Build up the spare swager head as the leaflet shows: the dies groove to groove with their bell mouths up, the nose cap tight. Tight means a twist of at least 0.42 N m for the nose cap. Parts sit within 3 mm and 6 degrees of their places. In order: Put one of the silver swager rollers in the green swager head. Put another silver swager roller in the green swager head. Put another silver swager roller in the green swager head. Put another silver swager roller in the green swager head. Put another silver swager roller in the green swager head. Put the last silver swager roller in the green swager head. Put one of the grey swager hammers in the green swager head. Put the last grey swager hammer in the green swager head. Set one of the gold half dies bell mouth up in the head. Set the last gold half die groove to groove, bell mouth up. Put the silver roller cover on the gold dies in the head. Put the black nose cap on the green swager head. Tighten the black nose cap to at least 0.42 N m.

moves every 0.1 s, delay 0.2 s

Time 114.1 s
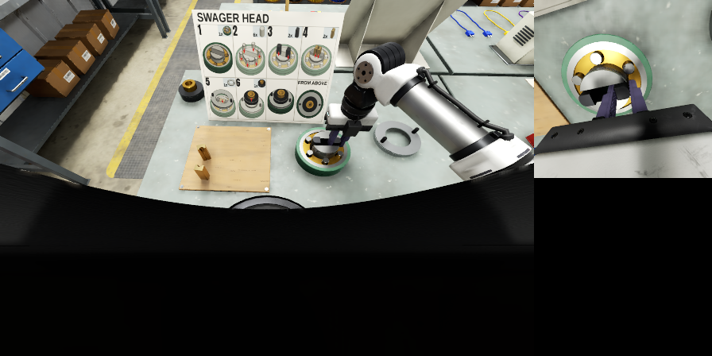C563 R555611338499600500600501496022e593560256 E500563

R500501500500500500514
R500501500500500500513
hold
hold
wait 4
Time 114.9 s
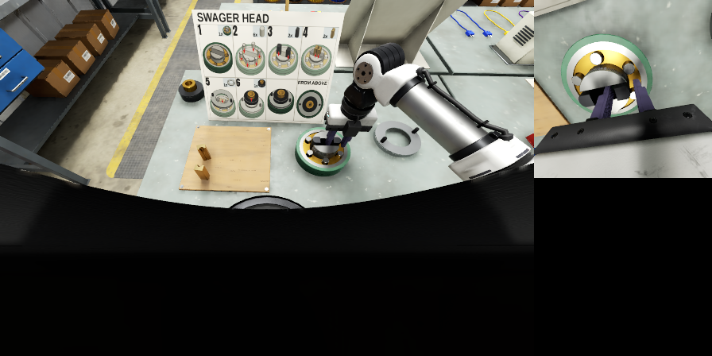C563 R555611338499600500600501496035e593560256 E500563

R500494500
R500487500
R500480500e498488501
R499477500
R497481499
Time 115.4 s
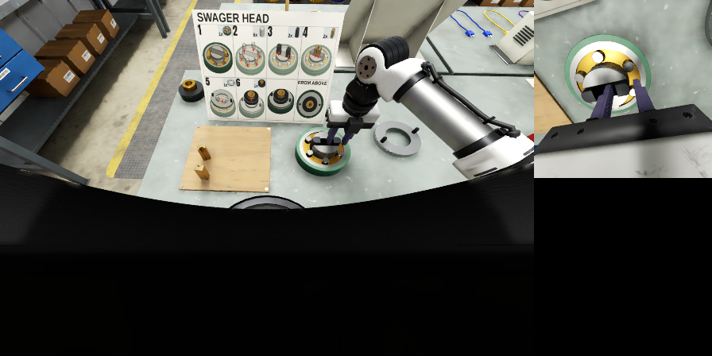C563 R555607338499600500600501496035e593559256 E500563

R495487499
R491492498
R486496497e498493503
R478499494500501500500
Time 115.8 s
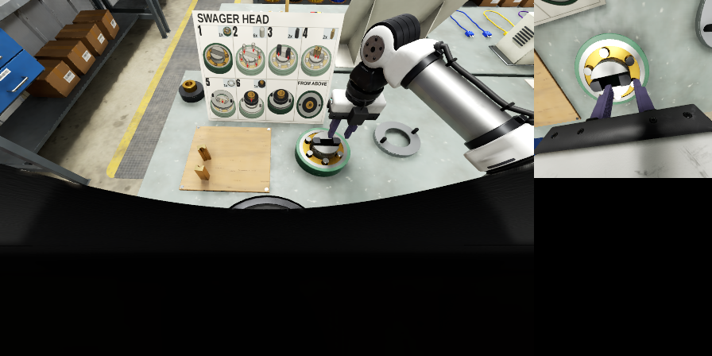C563 R553600338499600500600501496035e592555257 E500563

R470500493
R463500493500501500500e497492513
R459500492
R458501491499501500500e495489519
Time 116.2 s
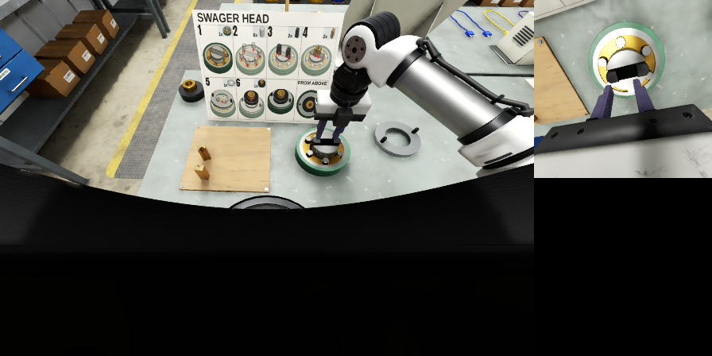C563 R543599335499600501600501495035e591552259 E500563

R457502490499502501500
R458501490e493487522
R458500490500501500500
R458501490500501500500
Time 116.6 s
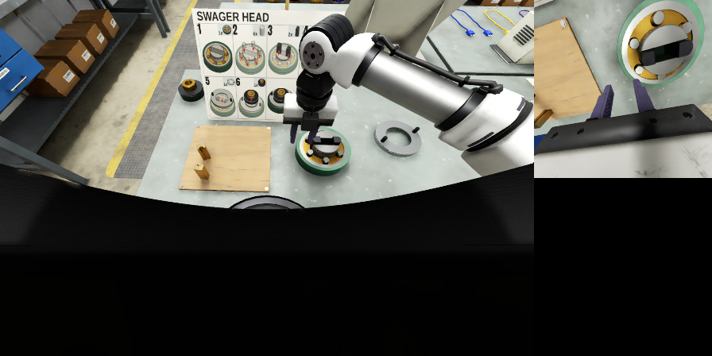C563 R524599331499600500600501493035e589547267 E500563

R456502490500501501500e490496534
R456502490500501501500e488501540
R455501490500501500500
R456501491500502500500e480504547
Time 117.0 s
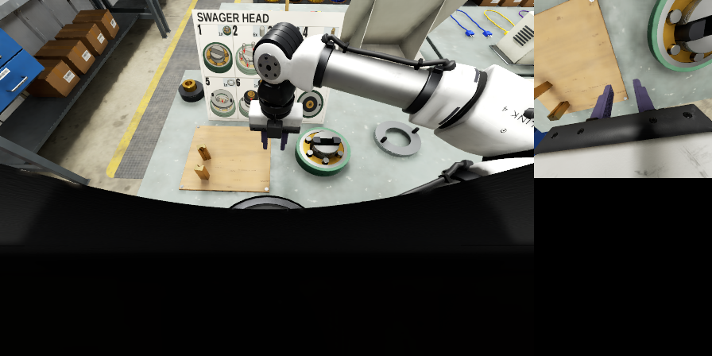C563 R506600327499600500600501491035e585543280 E500563

R456501490
R456500490500501501500e472503546
R455498490500501501500e467502546
R455499491500501501500
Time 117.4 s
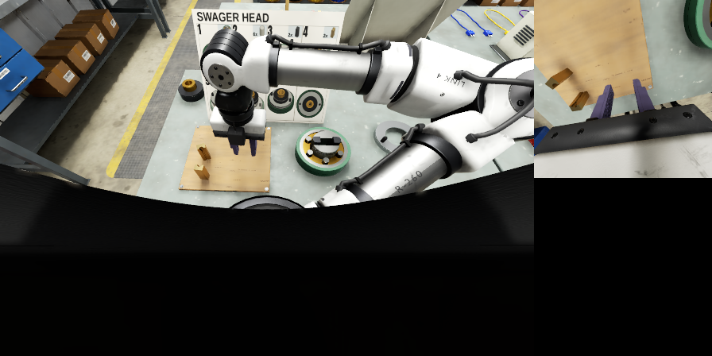C563 R486600323499600500599501489035e576542300 E500563

R457500491500501500500e461504542
R462500491500501500500
R468500492500501501500
R476500494500501501500
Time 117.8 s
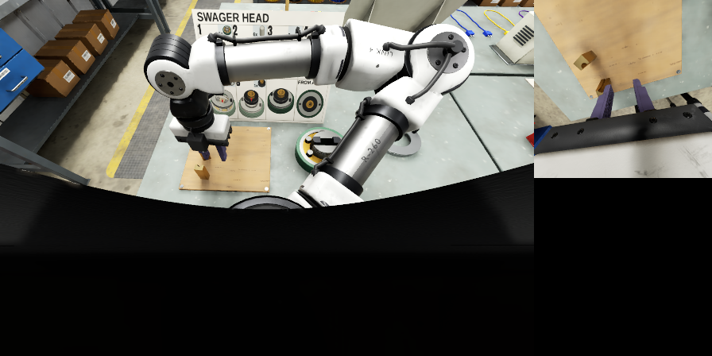C563 R469600319499600500599501487035e560543319 E500563

R482502496e480505516
R488506498e486514515
R493511498500500500500e491516511
R497516499
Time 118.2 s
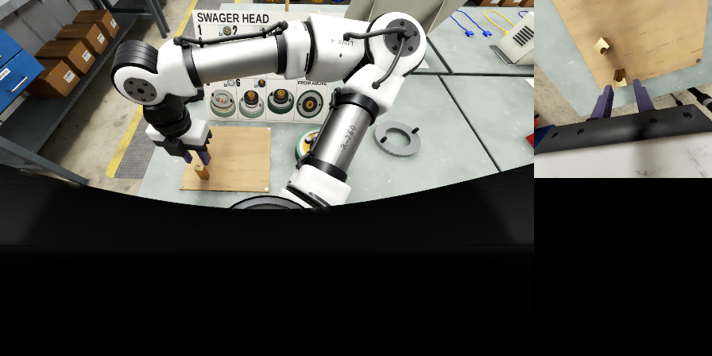C563 R457601316499600500599501486035e548543328 E500563

R500517500
R501515500
R500510500
R500505500
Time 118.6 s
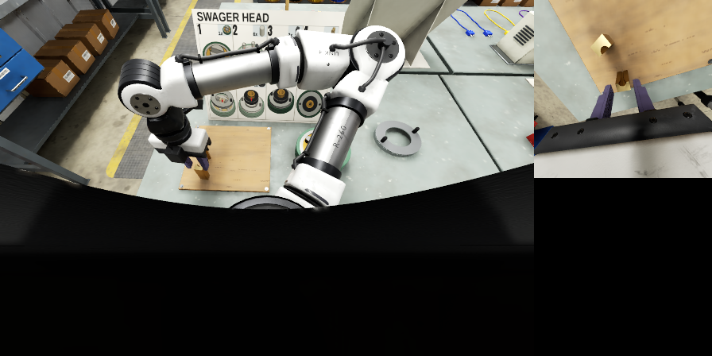C563 R456607316499600500599501486035e546548331 E500563

R500502500
hold
hold
R500500500500500500465
hold
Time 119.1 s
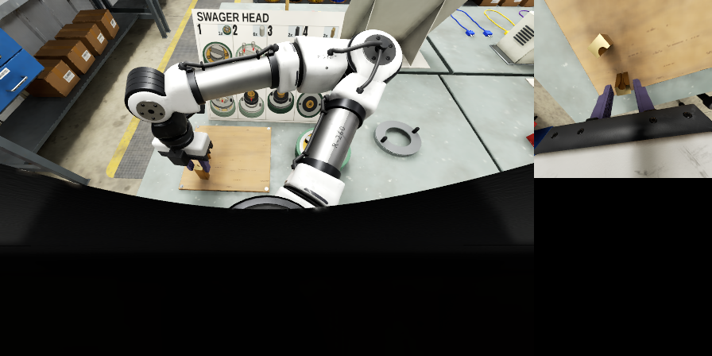C563 R456609316499600500599501486035e546550332 E500563

hold
hold
hold
hold
hold
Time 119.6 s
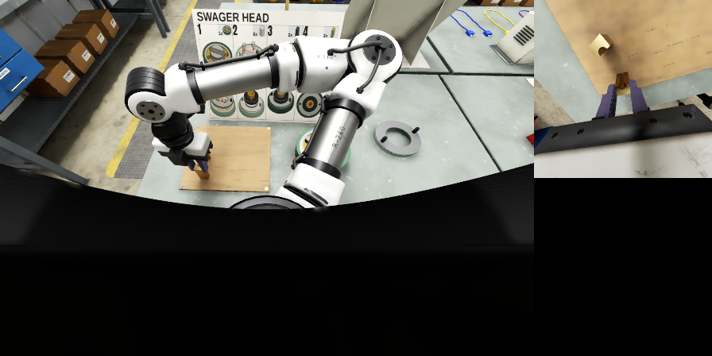C563 R456609316499600500599501486023e546550332 E500563

hold
R500493500
R501486500
R500478500e501489496
R499472500
R500475500500501500500
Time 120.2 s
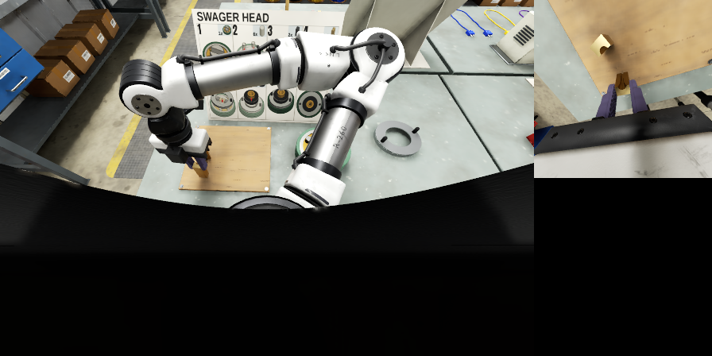C563 R457605316499600500599501486023e546549331 E500563

R501482500
R504488501500502500500
R508492502500504500500
R513495503500506500500e514497491
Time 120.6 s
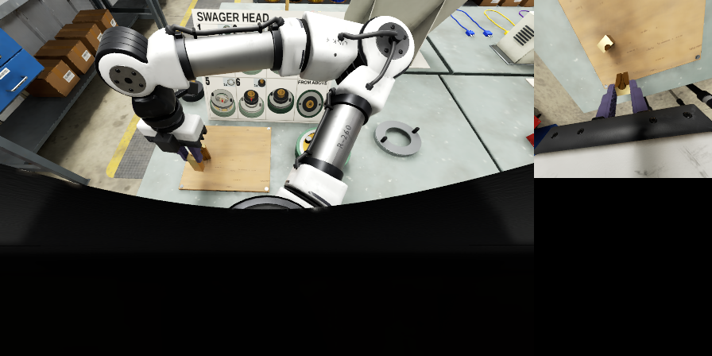C563 R457596316499600500599501485023e546545330 E500563

R517497504500508500500
R523497505500511500500
R527497507500513500500e527502479
R529496508500513500500
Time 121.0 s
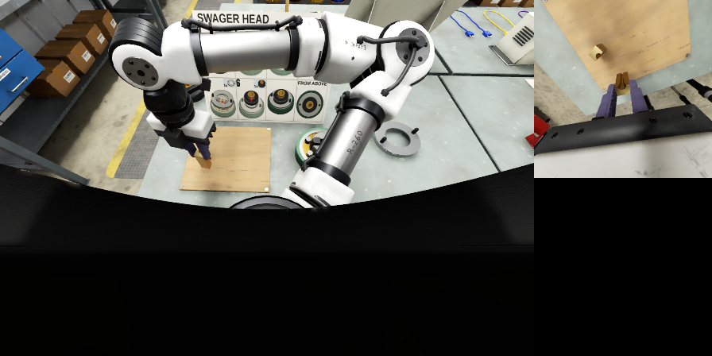C563 R463595318498600500597502475023e552544326 E500563

R529497508500513499500
R528498507499514499500e525502476
R528498507500514500500
R529497507500514500500
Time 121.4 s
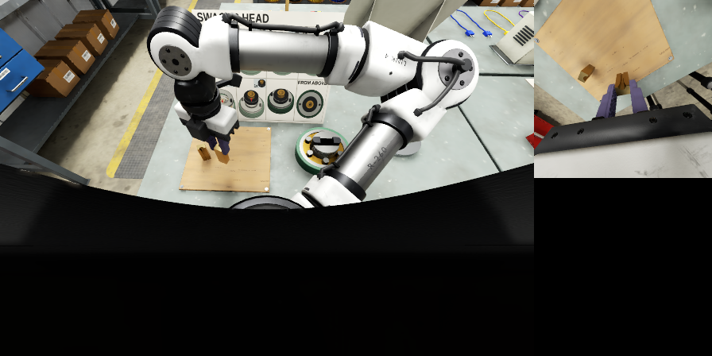C563 R475593321499600501590501456023e564546317 E500563

R529497507500514500500
R529497508500514500500e520502473
R529497508500513499500
R529497507500513499500
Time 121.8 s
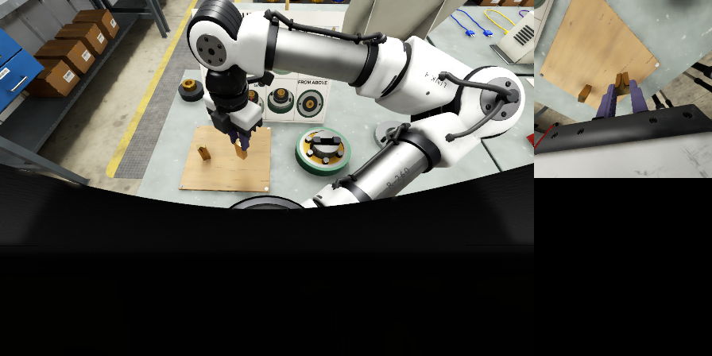C563 R488592324498600501578502438023e574548306 E500563

R530498507500514500500e516504472
R530497508500514500500
R530497508500514500500
R530497508500514500500e511503474
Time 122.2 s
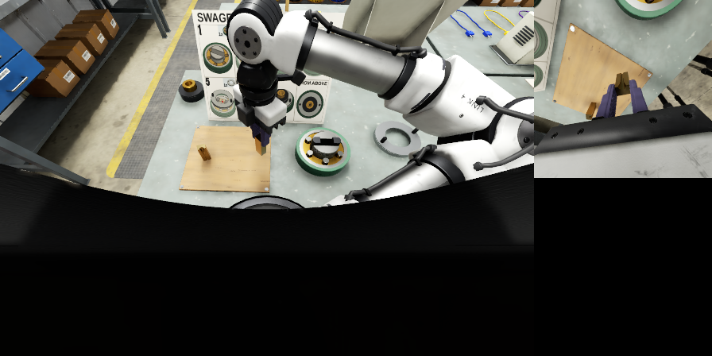C563 R501591328499600501564501423023e582550294 E500563

R530497507500513500500e508492468
R530497507500513499500e505483466
R530497507500514499500
R530497507500514500500e505497478
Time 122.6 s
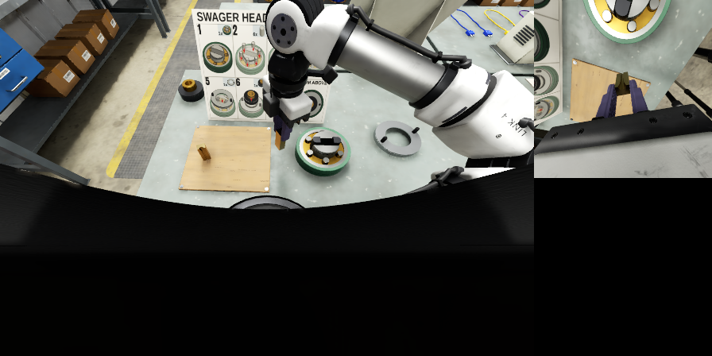C563 R514590331499600501547501412023e587549281 E500563

R529497508500514500500
R528497508500514500500
R527497508500513500500e502500485
R528496508501514500500
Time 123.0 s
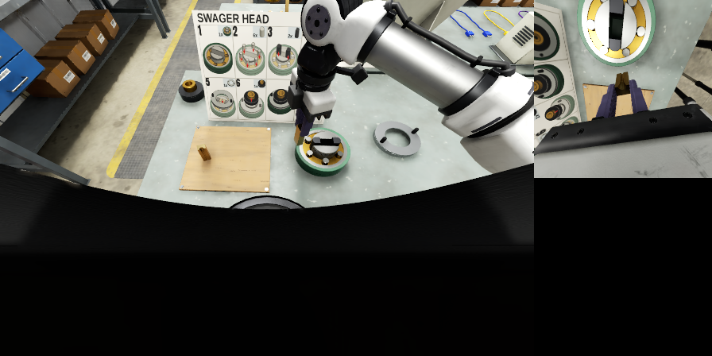C563 R527589335499600501527501404023e589548271 E500563

R528496507501514499500
R525497506500512499500
R521498506500510500500e500497492
R516500504500507500500
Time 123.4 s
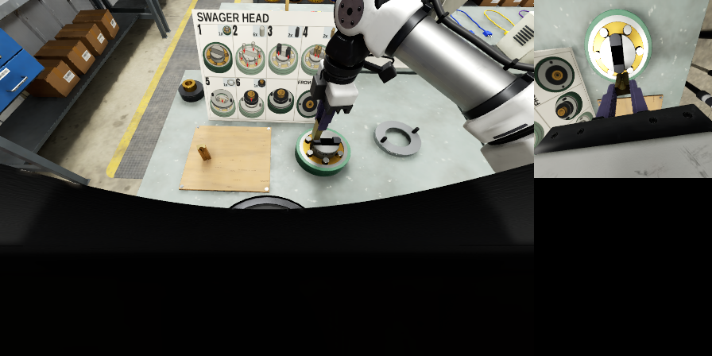C563 R539588338500600502507502400023e590548265 E500563

R511501502500505500500
R506505501
R503509501500501500500
R501510500
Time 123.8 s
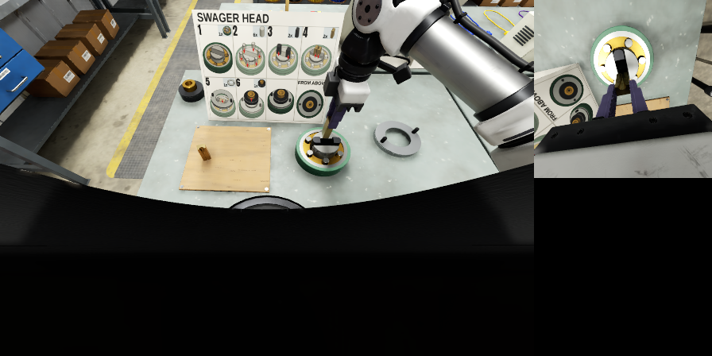C563 R545588339500600501497501400023e590548262 E500563

R500508500
R500505500
hold
hold
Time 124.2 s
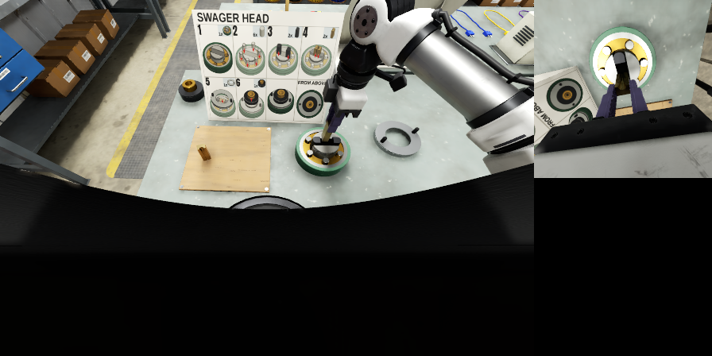C563 R546592339500600501496501400023e590550262 E500563

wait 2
R500500500500501500500
R500501499
R500503499
R500505499e500499498
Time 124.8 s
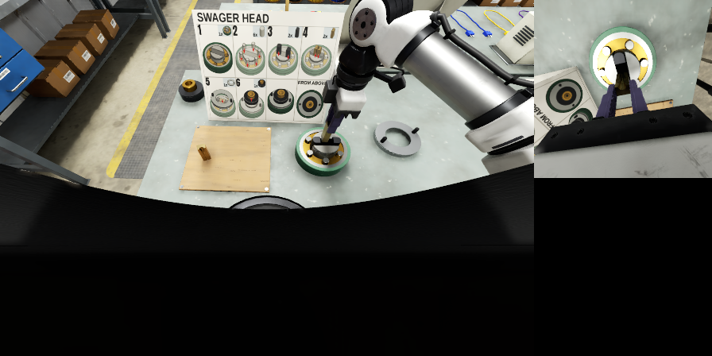C563 R546593339500600501496501400023e591550262 E500563

R500505500
R500505500
R500505500
R501505500
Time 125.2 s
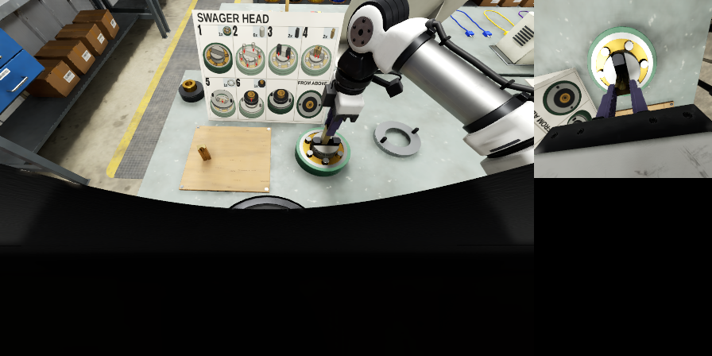C563 R546595339500600501495501400023e591550261 E500563

hold
hold
hold
R500501500
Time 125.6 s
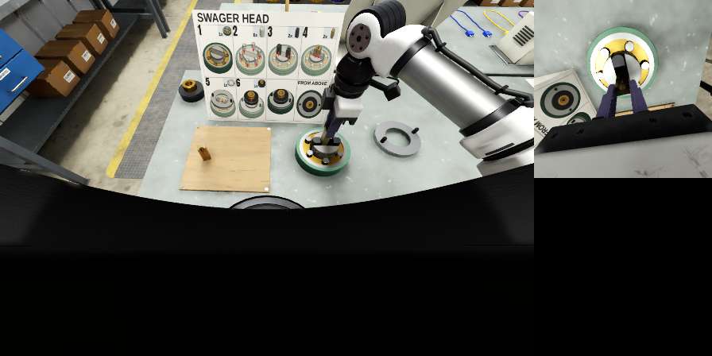C563 R546597339500600501495501400023e591552261 E500563

R500504500
R500508500
R499510500
R499510500
R500510500
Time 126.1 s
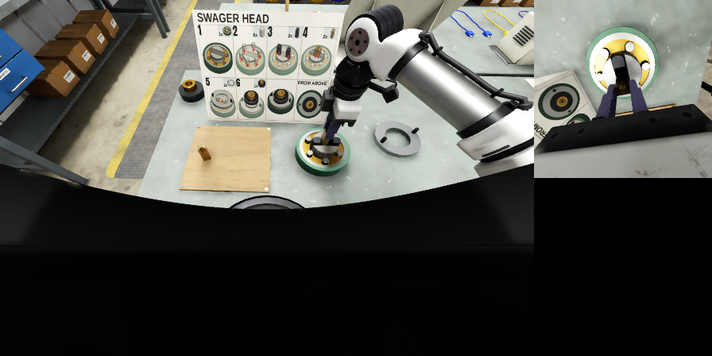C563 R546598339500600501495501400023e591553261 E500563

R500509500
R500509500
R500509499e500501499
R500508499
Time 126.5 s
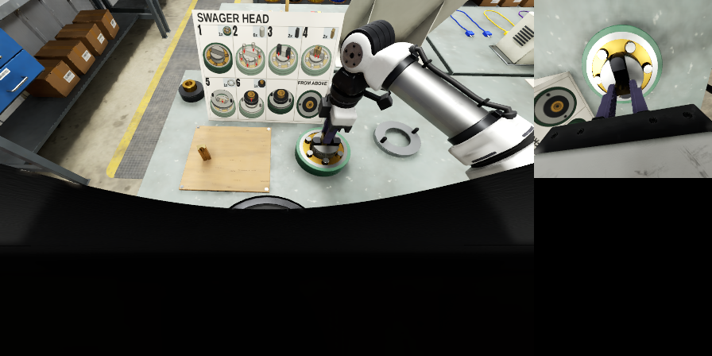C563 R546603339500600501495501400023e592555261 E500563

R500506500
R500504500
R499502500
hold
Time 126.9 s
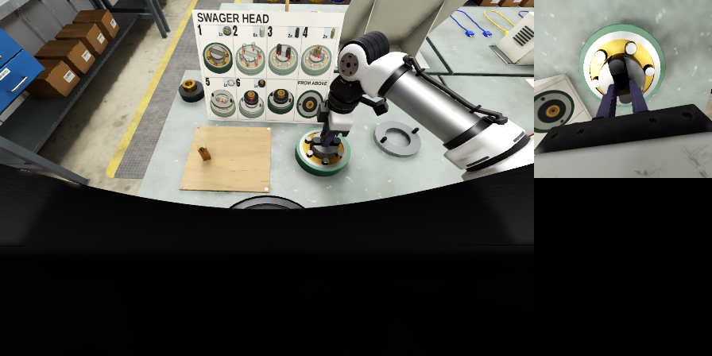C563 R546607339500600501495501400023e592557261 E500563

hold
R499499500
hold
hold
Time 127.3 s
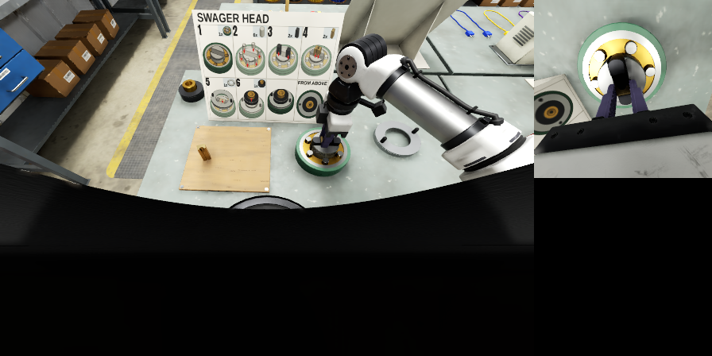C563 R545608339500600501495501400023e592557261 E500563

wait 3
R499499500
hold
hold
R500500500500500500515
R500500500500500500512
hold
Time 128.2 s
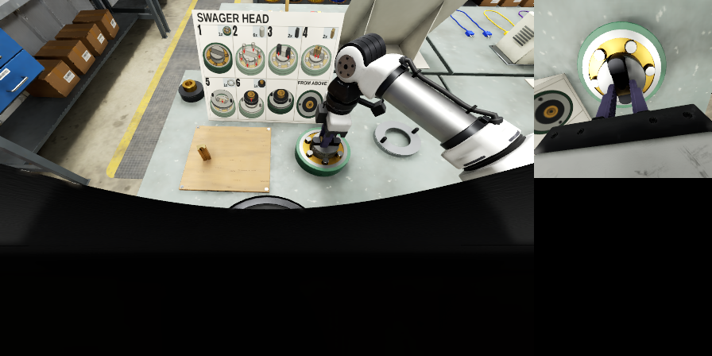C563 R545608339500600501496501400023e592557262 E500563

hold
hold
hold
hold
hold
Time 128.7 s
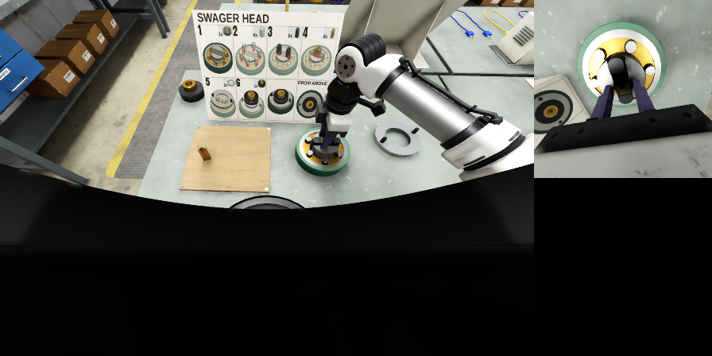C563 R545608339500600501496501400035e592557262 E500563

R499494500
R499489500
R500485500
R500483500500499500500
R498486499500498500500
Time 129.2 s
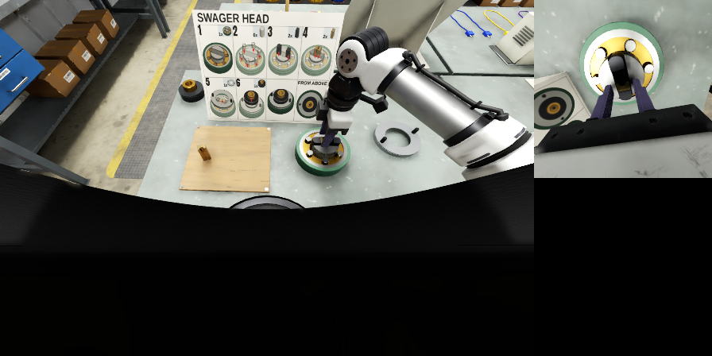C563 R545605339500600501495501400035e592556262 E500563

R495492500500497500500e498493502
R491496500500495500500
R488498499500492500500
R483500499500489500500
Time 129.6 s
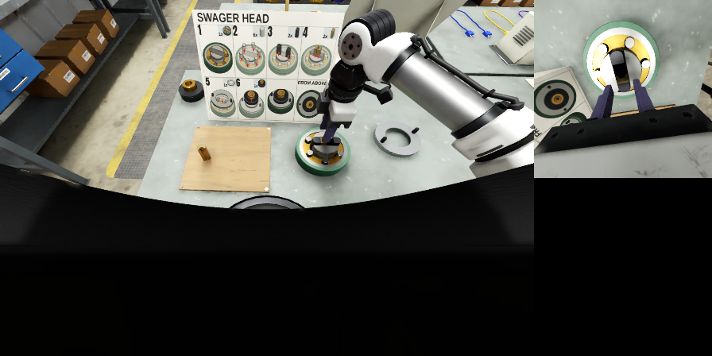C563 R543599339500600501499501400035e591553262 E500563

R478500499500487500500
R476500499500486500500
R476500499500485500500e497499516
R476501498500485500500
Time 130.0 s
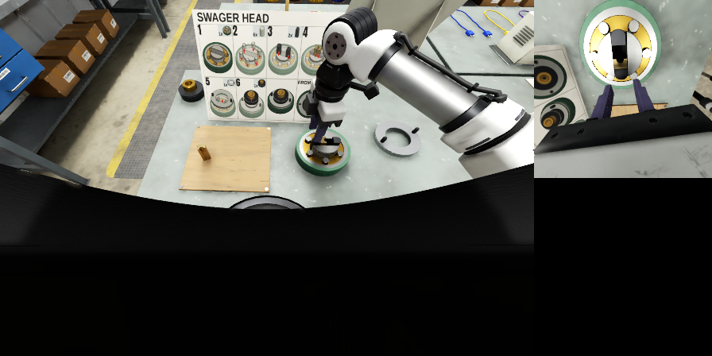C563 R535599339500600502516502401035e591553267 E500563

R476500498500485500500
R476500498500485501500e496499518
R476500499500485501500
R476501499500485500500
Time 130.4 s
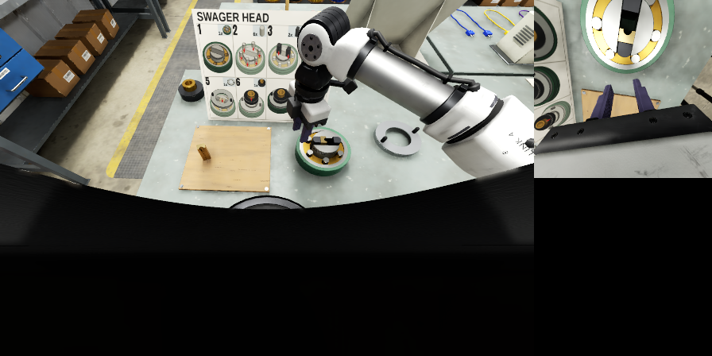C563 R525599338500600501538501408035e590553274 E500563

R475502499500485500500
R475501499500485500500
R475500499500485500500e491498521
R476500499500485500500
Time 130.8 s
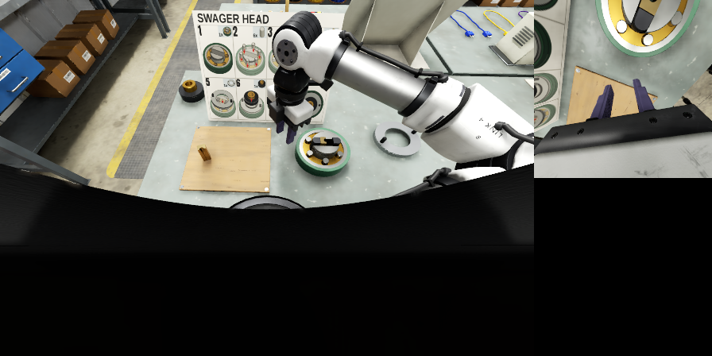C563 R514600337499600501558501419035e587554283 E500563

R476500498500484500500
R475500498500484500500
R475500499500485501500e489498523
R476500499499485501500
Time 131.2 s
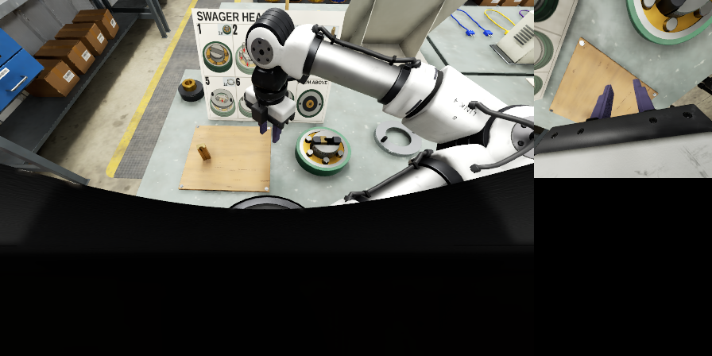C563 R503599336500600501576501435035e583552293 E500563

R476501499500485500500
R476502499500485500500
R476501498500485500500
R476500498500485500500e484498520
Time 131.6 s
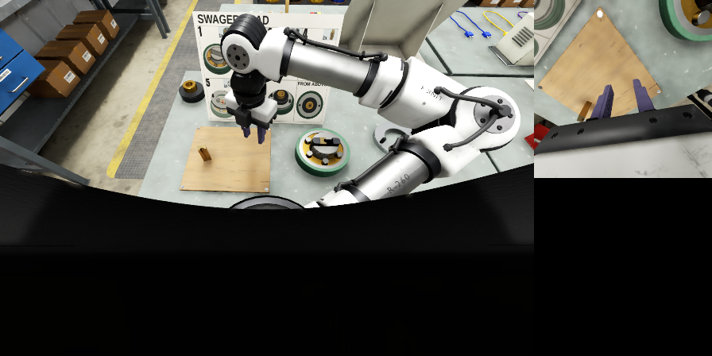C563 R493601336499600501589501454035e578553303 E500563

R476500498500485500500
R476500499500485500500
R475500499500485501500
R475500499500485501500e481500519
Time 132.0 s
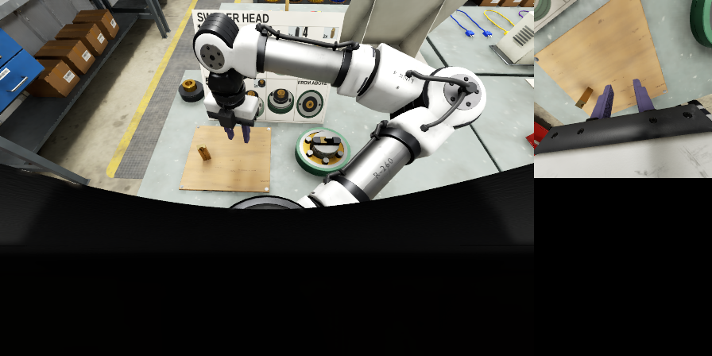C563 R482600335499600500597501475035e571552312 E500563

R476500499500485500500
R477500499500485500500
R477500499500485500500
R476500499500485500500e479499516
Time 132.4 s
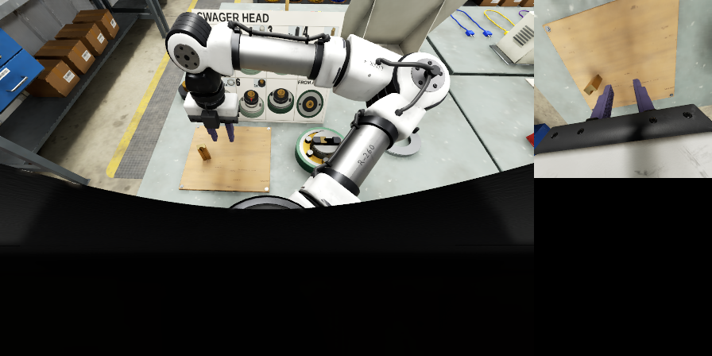C563 R472600334499600500600501498035e562552321 E500563

R477500498500485500500
R479500498500487501500
R481501499500488501500
R485502499500490500500
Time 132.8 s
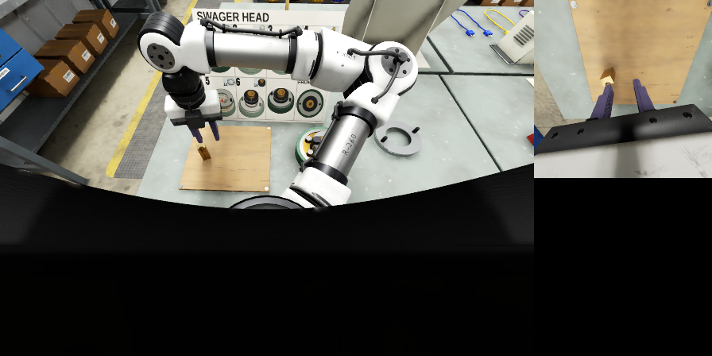C563 R462599334499600499598501520035e553552329 E500563

R489503499500493500500
R492505500501496500500
R495509500501498500500e496501503
R497515500500499500500
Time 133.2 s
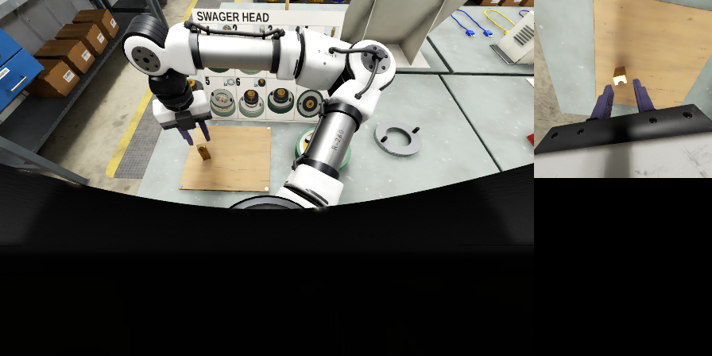C563 R456600333499600499595501533035e546554333 E500563

R499518500
R500516500
R500510500
hold
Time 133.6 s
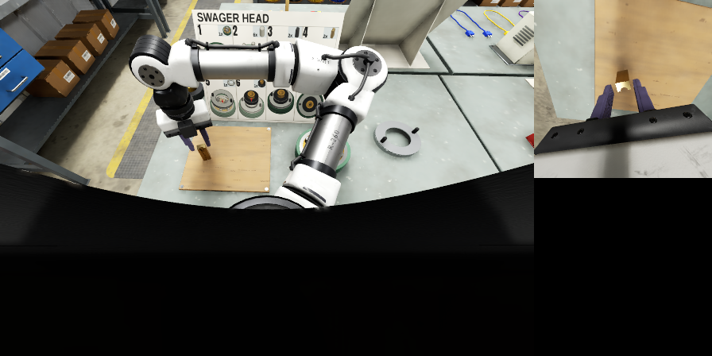C563 R455607333499600499594501534035e545556334 E500563

hold
R501500500
hold
R500500500500500500465
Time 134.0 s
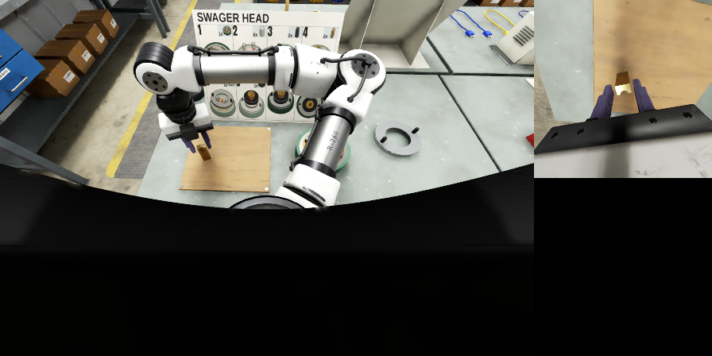C563 R455609333499600500594501534035e545558335 E500563

hold
hold
hold
hold
hold
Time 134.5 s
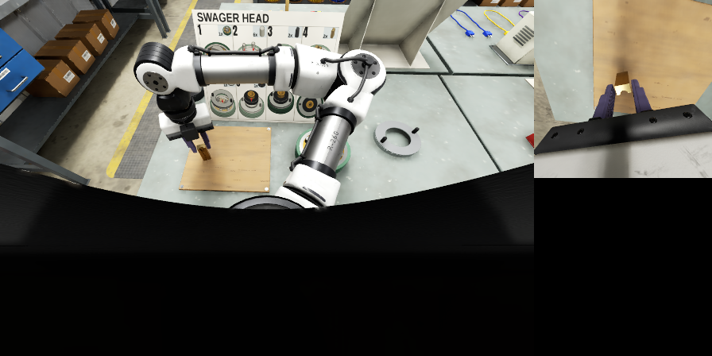C563 R455609333499600500594501534024e545558334 E500563

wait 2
R500494500
R500487500e501491498
R500478501
R501473501
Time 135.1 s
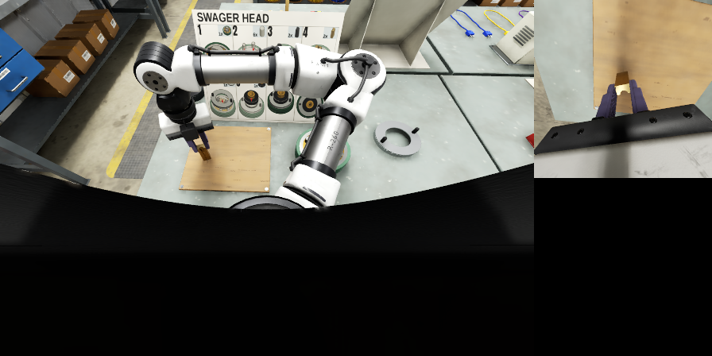C563 R455608333499600500594501534023e545558334 E500563

R501476500
R502483500500501500500
R504489500500503500500e503492496
R506493501500504500500
